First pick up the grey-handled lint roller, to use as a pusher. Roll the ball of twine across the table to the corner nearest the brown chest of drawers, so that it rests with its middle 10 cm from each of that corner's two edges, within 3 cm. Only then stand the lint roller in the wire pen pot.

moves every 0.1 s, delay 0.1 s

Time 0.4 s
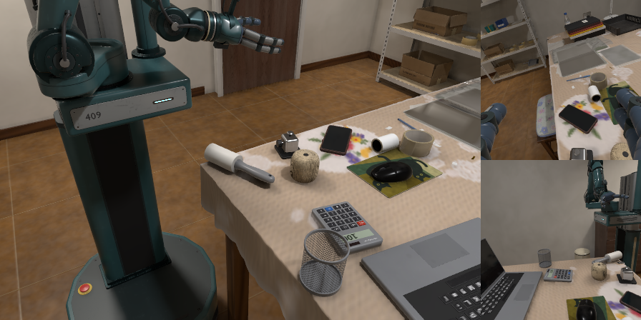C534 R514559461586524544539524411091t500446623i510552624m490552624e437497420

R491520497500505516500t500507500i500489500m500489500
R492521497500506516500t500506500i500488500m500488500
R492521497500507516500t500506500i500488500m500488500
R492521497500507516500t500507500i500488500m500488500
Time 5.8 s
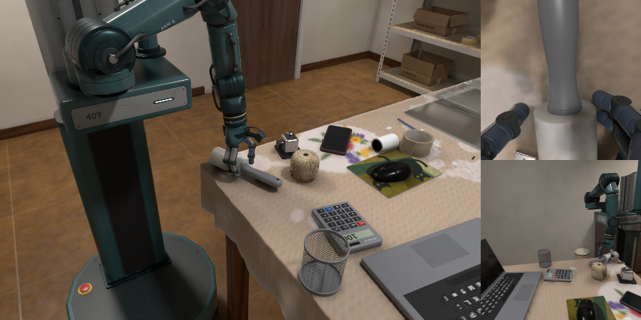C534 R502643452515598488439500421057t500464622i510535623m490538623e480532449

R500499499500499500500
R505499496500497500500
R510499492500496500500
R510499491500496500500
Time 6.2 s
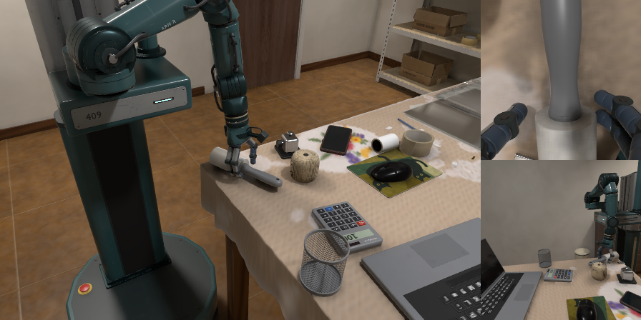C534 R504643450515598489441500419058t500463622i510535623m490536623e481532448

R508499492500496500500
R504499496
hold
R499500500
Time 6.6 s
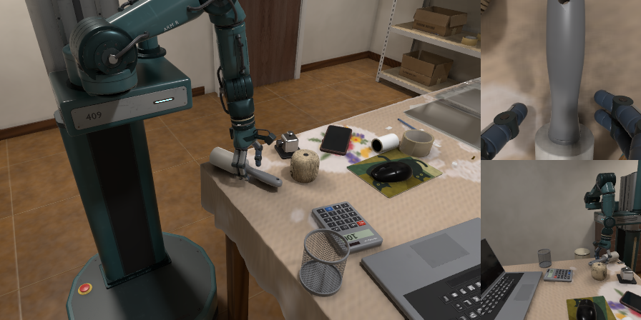C534 R507643448516598489445500417058t500463622i510535623m490536623e484532445

hold
Rt500505500i500496500m500496500
R497500499i500495500m500495500
R496500498t500505500i500495500m500495500
Rt500505500i500495500m500495500
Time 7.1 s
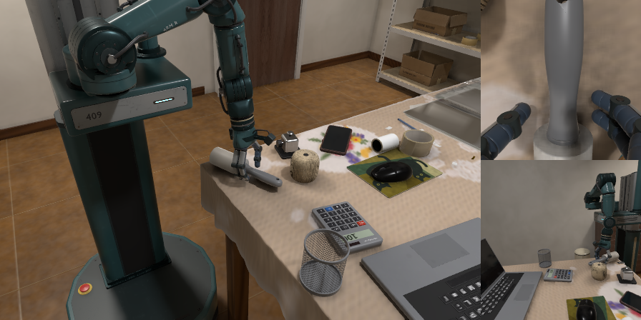C534 R507643448516598489445500417051t500467622i510532623m490533623e484532445

Rt500505500i500495500m500495500
Rt500505500i500495500m500495500
Rt500504500i500495500m500495500
Rt500504500i500495500m500495500
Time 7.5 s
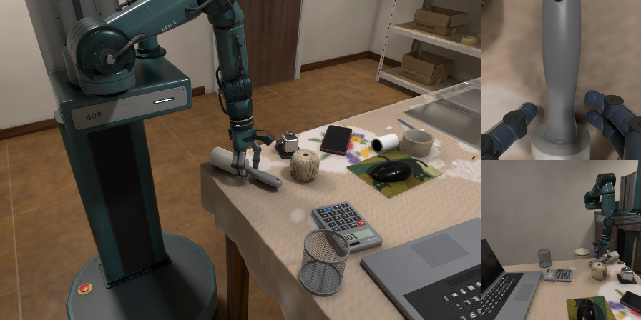C534 R506643447516598489445500417040t500472622i510527623m490528623e483532445

Rt500504500i500495500m500495500
Rt500504500i500494500m500495500
Rt500504500i500495500m500495500
Rt500504500i500494500m500495500
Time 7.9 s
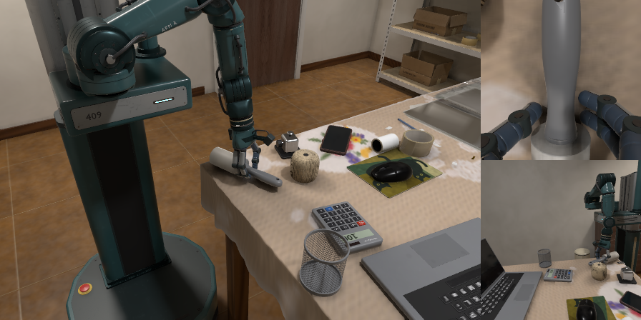C534 R506643447516598489445500417030t500477622i510521623m490522623e483532445

Rt500504500i500494500m500495500
Rt500504500i500494500m500495500
Rt500504501i500494500m500495500
R499497500t500499500i500499499m500495500
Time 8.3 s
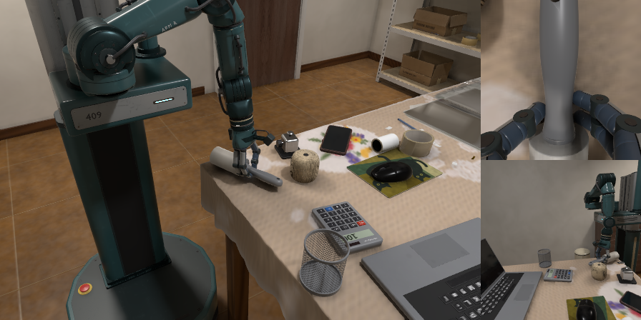C534 R506643447516598489445500417021t500481622i510516624m490517623e483532445

R498488500i500500499m500495500
R499478500t500508497i500493497m500496498
R500469499500500499500t500522491i500483494m500488494
R503465498500502498500t500532483i500476489m500479489
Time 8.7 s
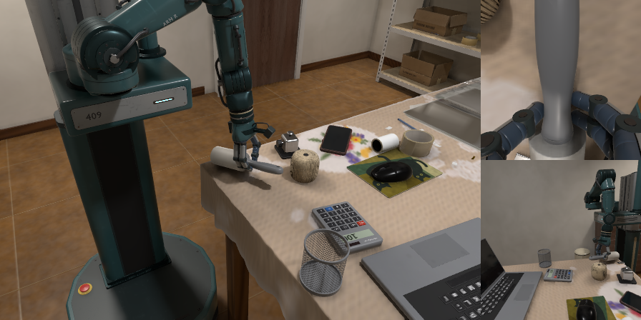C534 R506636447516598489445500417018t500481622i510514623m490514623e483527444

R511467496499507496500t500531482i500476488m500476488
R519473493499512494500t500527484i500480490m500474487
R524481491498514492500t500512494i500487494m500486494
R526485491498514491500
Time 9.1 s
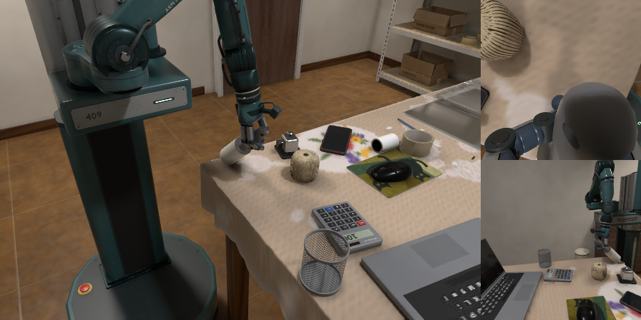C534 R513623445522597486435504424000t500502613i510499617m490500617e481515442

R526487491498515490500t500512494i500487494
R527488490498515490500t500514491i500486492m500487493
R527488490499515491500t500510494i500489495m500490495
R527488491499515491500t500506498i500493498m500494498
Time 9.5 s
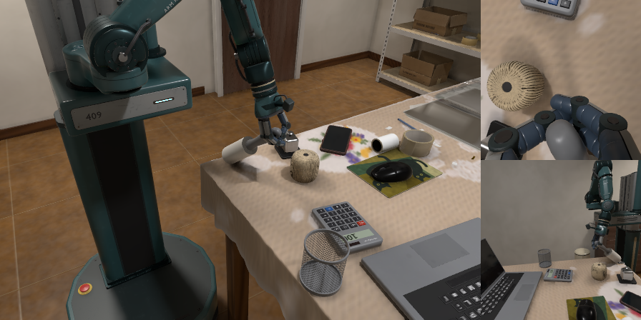C534 R526617441531593478420513441000t500502615i510498618m490500618e482515440

R526488492498515490500t500501501i500497500m500497500
R526489491498515490500t500505498i500494497m500494498
R527490491498514490500t500509495i500490495m500490495
R528493491498514490500t500513492i500487493m500487493
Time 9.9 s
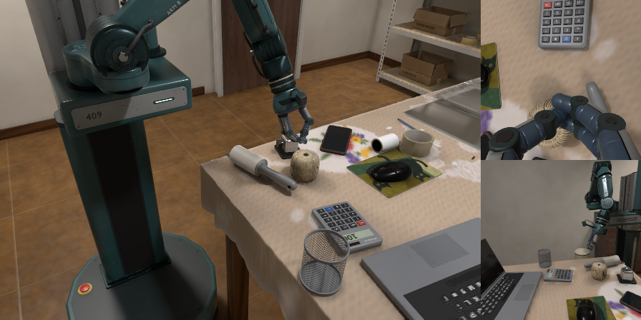C534 R538612437537587468411523460000t500501617i510499620m490501620e485516439

R530496490499515490500t500515490i500485491m500486491
R531500489499515490500t500517488i500483490m500484490
R531505490498514491500t500518487i500483489m500483490
R529507491498512492500i500485490
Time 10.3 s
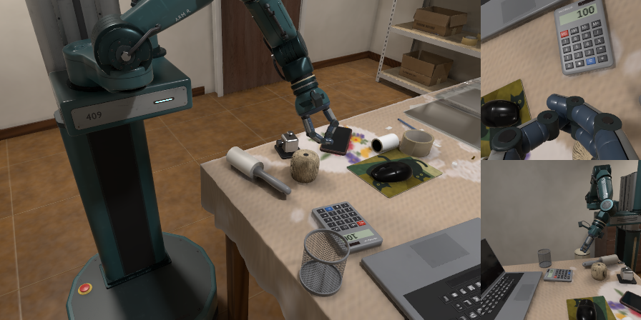C534 R553612432541581458409536480000t500505615i510493618m490496618e491523440

R522506493499509493500t500513490i500489493
R515504494499506495500
R507502497499503497500t500507496i500495498m500494498
Rt500488509i500512507m500511507
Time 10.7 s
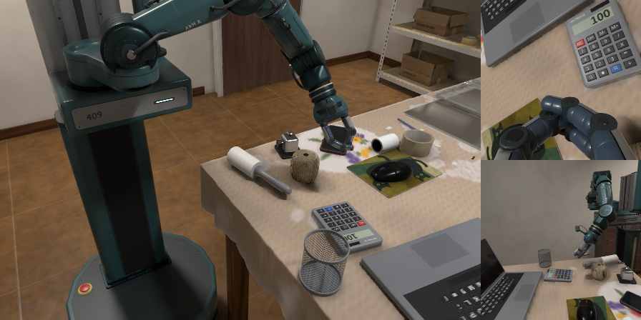C534 R562614429541577451410543491000t500508614i510491617m490492617e498531442

Ri500512506
hold
Rt500490505
hold
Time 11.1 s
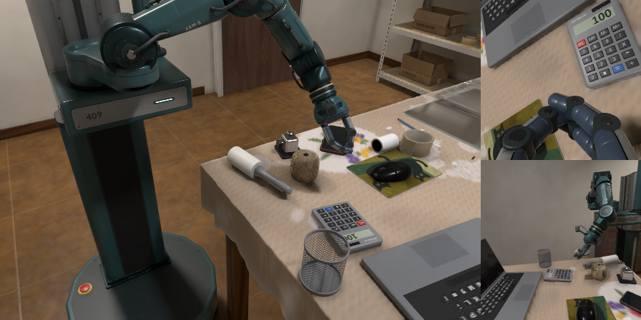C534 R562615429542577451410543491000t500506617i510496621m490497621e498532442

hold
hold
hold
hold
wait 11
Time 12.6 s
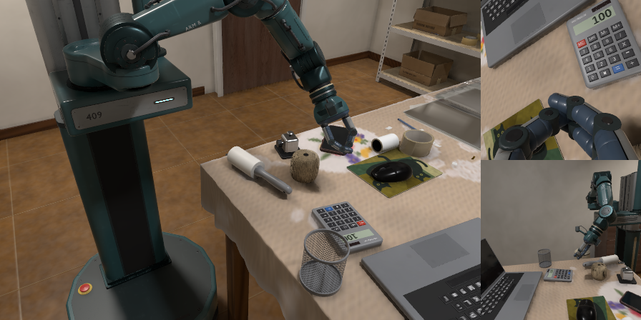C534 R562615429542577451410543491000t500506617i510496620m490497621e498532442

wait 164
R486500501503496502500i500508503m500507502
R474501502506491503500t500483506i500515504m500514503
R466502503508488504500t500476505i500519502m500519502
R461503504509486505500t500475505i500524503m500524503e473484483
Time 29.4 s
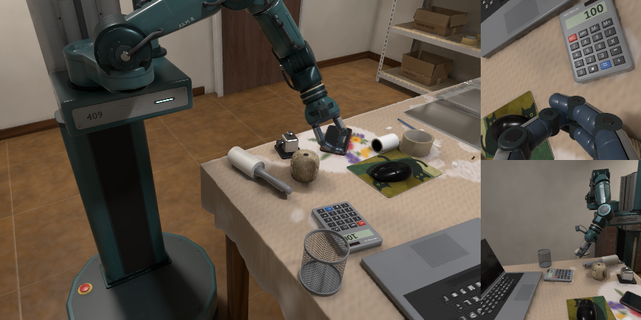C534 R555615430544580460410541486000t500506616i510498620m490498620e494528439

R460503504509485505500t500476506i500524504m500524504
R460503503509484505500t500478505i500521504m500521504
R460504504510484504500
R459505504510485503500t500494500m500504500
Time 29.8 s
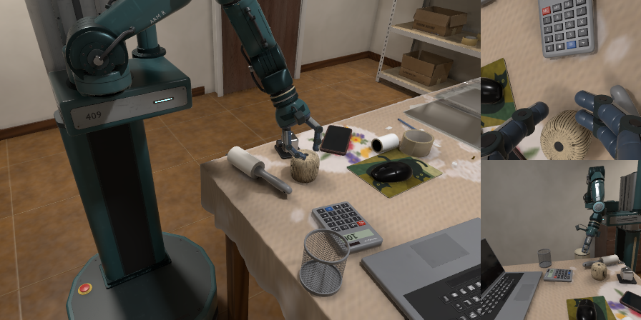C534 R538617431545588481413538470025t500480622i510520623m490521623e482521432

R459504504510484503500t500497500
R459504504510484503500
R459505503509484502500
R462506504509484501500
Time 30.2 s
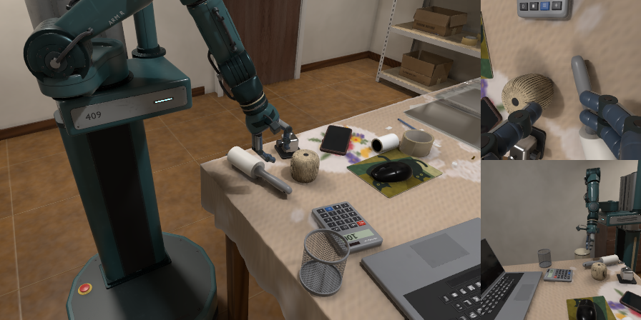C534 R520619433543590504420540456032t500476622i510523623m490523623e467519424

R471509506510484500500
R482514507510485500500
R494516506508488500500
R503515503505492500500
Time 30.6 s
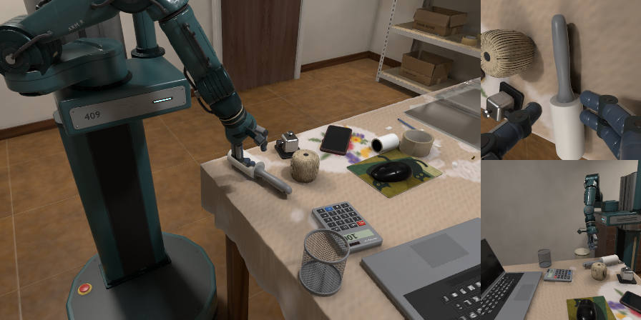C534 R509624436539589525431546445032t500476622i510523623m490523623e455525420

R504509501
R501502500501499499500
R499499500
R498499500500500500500
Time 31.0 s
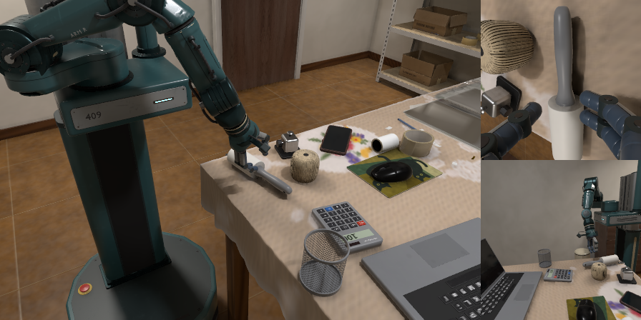C534 R511627437538587530434549443032t500476622i510523623m490523623e456530418

hold
hold
R501508502
R502517504
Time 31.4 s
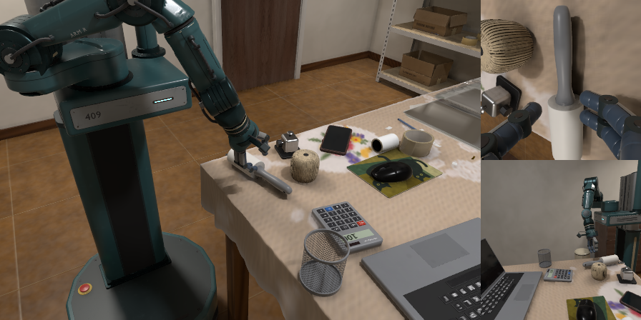C534 R511627437538588530434548443032t500476622i510523623m490523623e457530418

R504521506
R505522508
R506521509
R505519508
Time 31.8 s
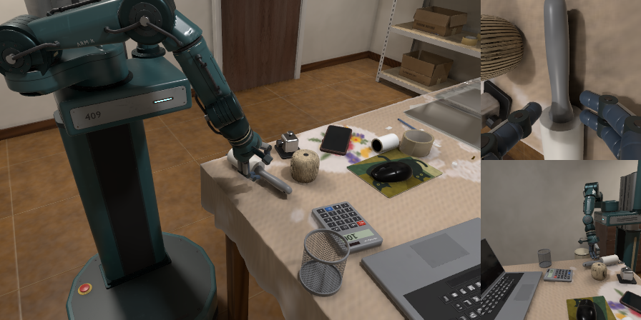C534 R513637440537588530434548443032t500476622i510523623m490523623e459538420

R504515507
R503510505
R501505503
R499501501
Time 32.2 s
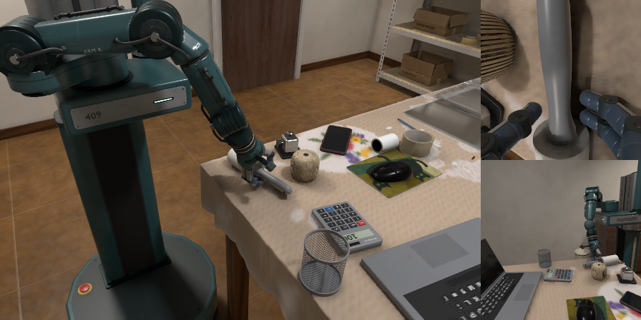C534 R515643443537588530434548443032t500476622i510523623m490523623e462545422

hold
hold
Rt500504500i500496500m500496500
R500498500i500495500m500495500
Rt500504500i500495500m500495500
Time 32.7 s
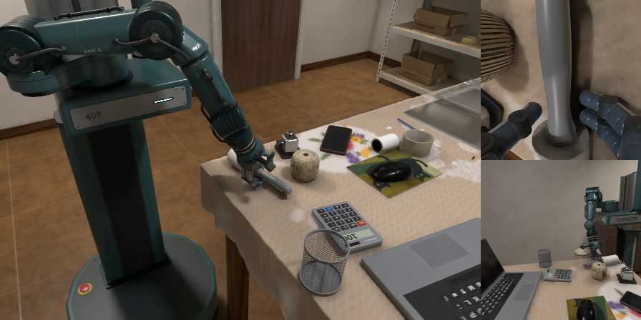C534 R515643443538588530434548443031t500477622i510522623m490523623e462546422

R499499500t500504500i500495500m500495500
Rt500504500i500495500m500495500
Rt500504500i500495500m500495500
Rt500504500i500495500m500495500
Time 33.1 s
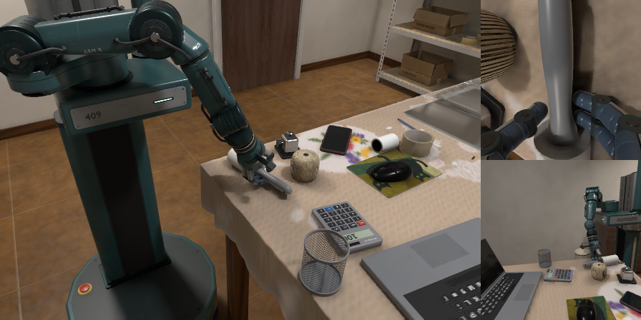C534 R515643443538588530434548443020t500482622i510516623m490517623e462546422

Rt500504500i500495500m500499500
Rt500499500i500497500
Rt500511495i500491496m500490496
Rt500523488i500482491m500480491
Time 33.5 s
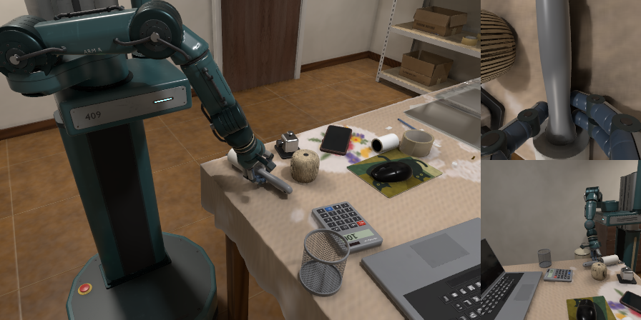C534 R515643443538588530434548443016t500484622i510513624m490515624e462546422

Rt500531481i500476487m500474487
hold
Rt500528483
R499497500
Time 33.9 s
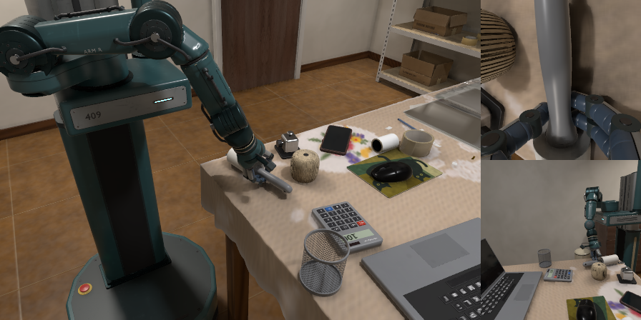C534 R515643443538588530434548443011t500486621i510511623m490513623e462546422

R499487500
R499476500
R501467499500501499500
R504462498499503499500
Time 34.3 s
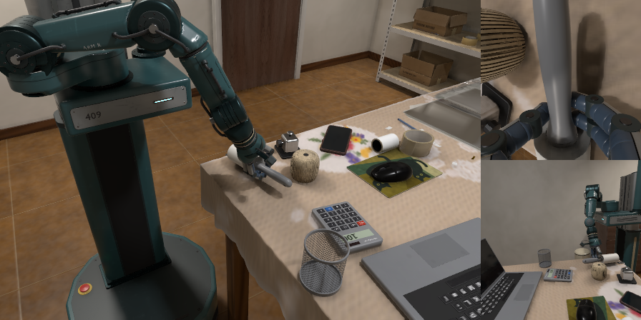C534 R515638443538587530434548442011t500487621i510511622m490513623e461540422

R513463496496507497500
R522467493493511495500
R527473492491513495500
R529478491491514494500
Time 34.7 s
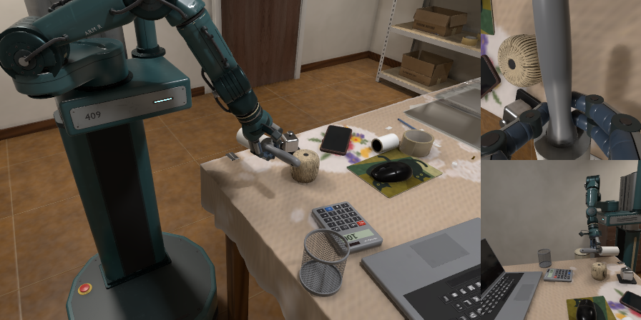C534 R522622441545587521431549447011t500487621i510511622m490513623e461527423

R529480491491514493500
R529479491490515493500
R530479491490515493500
R530481491490515493500
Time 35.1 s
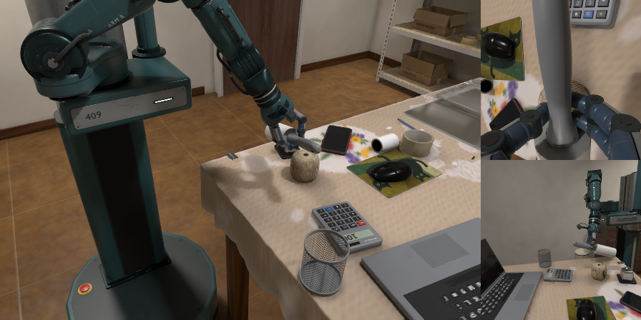C534 R535613437555583498425549456011t500487621i510511622m490513623e468521426

R531486490490515493500
R532492490490515493500
R533500490491514494500
R531506490492512494500
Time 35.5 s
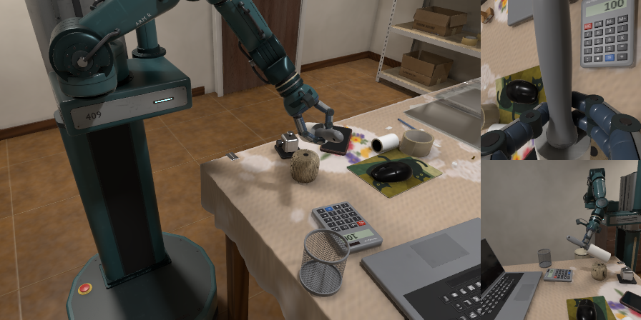C534 R550606432560575473421551466011t500487621i510511622m490513623e477523432

R524508492493510495500
R516506494495507496500
R508503497
R501500499
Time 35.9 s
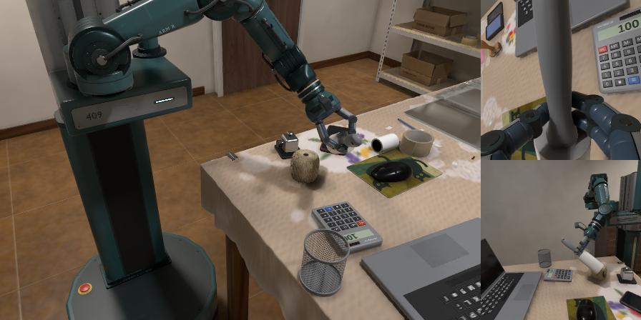C534 R562609428560568457420553473011t500487621i510511622m490513623e487532436

R498499500500500499500
hold
hold
R497508500501501500500
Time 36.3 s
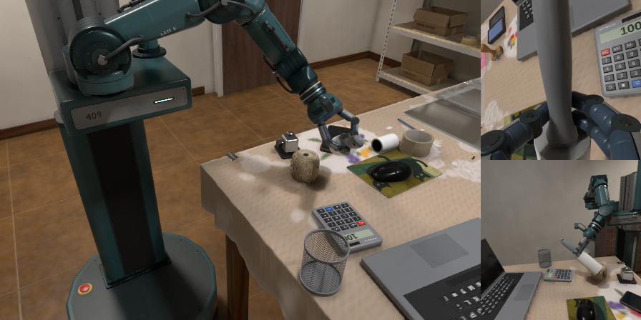C534 R562610428560567456420554473011t500487621i510511622m490513623e488533436

R495518499
R494523498501501499500
R492524498501501499500t500527485m500474487
R491523499501501500500
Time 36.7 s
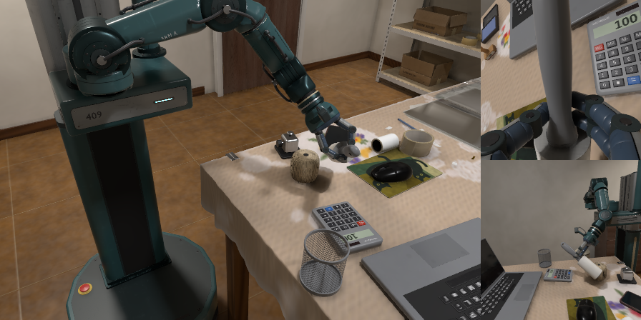C534 R561617427560567456420554475011t500487620i510511622m490513623e488538436

R489519500501501500500
R487511501
R486504501
R483500503
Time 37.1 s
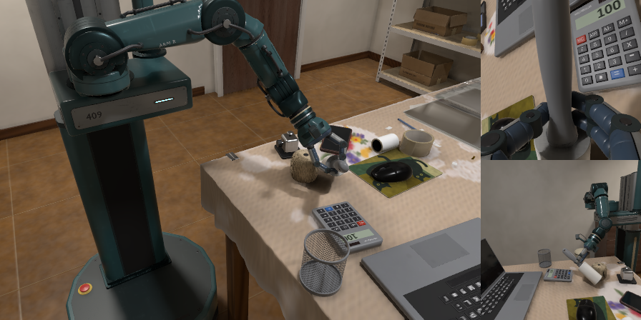C534 R557625427559567456420555476011t500487621i510511622m490513623e488543437

R480499503
R477499503
R476499503
R476499503
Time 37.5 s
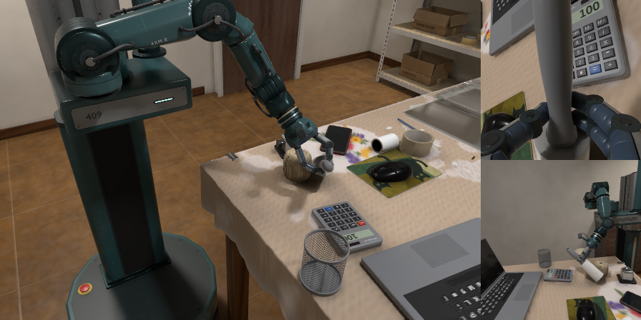C534 R549625428559567456420555476011t500487621i510511622m490513623e483542438

R476499503
R476499504
R476499504
R476499503
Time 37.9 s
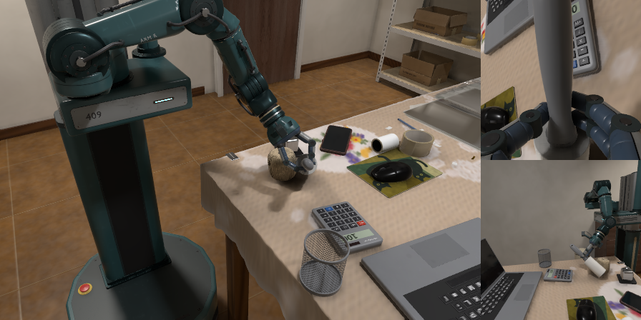C534 R538625429559567456420555476011t500487621i510511622m490513623e477539439

R476499503
R476499503
R477499503
R478500503
